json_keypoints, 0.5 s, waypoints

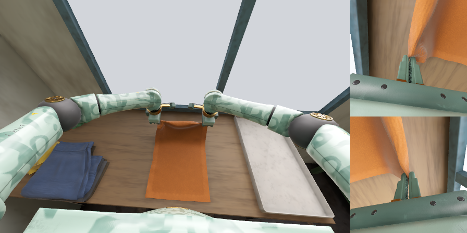R 545 -131 920, 21 0 -98, 98 -1 21, 5. L 548 121 918, 21 1 -98, -98 1 -21, 3. Base. Head 3 50. Camera 111 4 1481, 64 3 -77, 5 -100 0
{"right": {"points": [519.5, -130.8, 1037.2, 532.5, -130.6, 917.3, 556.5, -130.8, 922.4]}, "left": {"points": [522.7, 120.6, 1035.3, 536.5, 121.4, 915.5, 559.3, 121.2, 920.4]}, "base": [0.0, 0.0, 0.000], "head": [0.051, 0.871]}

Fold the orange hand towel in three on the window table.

{"right": {"points": [488.4, -130.1, 1039.2, 503.0, -130.1, 919.7, 522.6, -130.3, 923.8]}, "left": {"points": [490.6, 122.7, 1042.6, 505.6, 123.4, 923.1, 525.2, 123.3, 927.2]}, "base": [0.2, 0.0, 0.000]}
